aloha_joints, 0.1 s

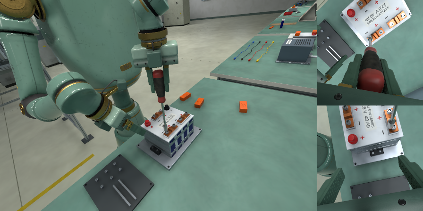R joints 5 19 -8 114 96 -128 -19, 346 -170 200, 1 50 -86, 100 -1 0, 94. L joints 102 -7 -117 77 -91 77 4, 413 -77 312, -3 -1 -100, 77 63 -3, 30. Torso joints 522. Base. Camera 680 -335 504, -61 55 -57, 73 66 -15
[1.787, -0.117, -2.042, 1.346, -1.595, 1.349, 0.067, 0.27, 0.089, 0.336, -0.142, 1.984, 1.681, -2.226, -0.325, 0.86, 0.522, 0.000, 0.000, 0.000]

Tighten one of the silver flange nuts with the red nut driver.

[1.788, -0.122, -2.043, 1.336, -1.594, 1.353, 0.061, 0.18, 0.089, 0.336, -0.141, 1.985, 1.681, -2.226, -0.325, 0.86, 0.522, 0.000, 0.000, 0.000]
